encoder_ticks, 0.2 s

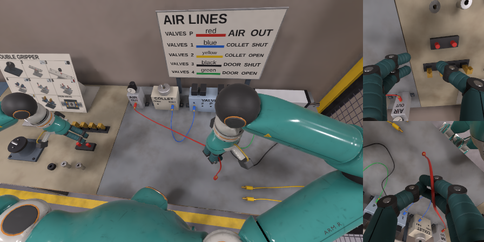R joints 105 83 -39 131 -51 107 133, 291 -212 262, 2 4 -100, -64 77 1, 0, tips 0 -4 144, 12 2 146, -12 2 146. L joints 85 105 -49 132 -70 88 132, 348 321 164, 10 -1 -99, 16 99 1, 40, tips 0 29 145, 12 -28 147, -12 -28 146. Torso joints 449. Base. Camera 106 -171 732, 51 14 -85, 13 -99 -8
3238,2989,1603,3533,1465,3269,3564,0,0,-4,144,12,2,146,-12,2,146,3018,3247,1487,3550,1250,3054,3554,40,0,29,145,12,-28,147,-12,-28,146,449,0,0,2048

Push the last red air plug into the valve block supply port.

3247,2989,1599,3524,1464,3269,3553,0,0,7,139,12,-7,142,-12,-7,142,3019,3247,1487,3550,1250,3055,3554,40,0,29,145,12,-28,147,-12,-28,146,449,0,0,2048
